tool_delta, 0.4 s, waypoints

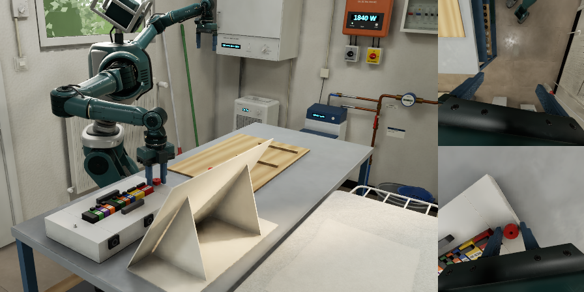R -180 551 1182, 0 100 0, 77 0 63, 38. L -59 233 2166, 0 100 0, -70 0 72, 110. Base. Camera 624, 1 34 94, 100 -4 0

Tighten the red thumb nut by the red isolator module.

R500500499500500503495 L500500499 B500500500
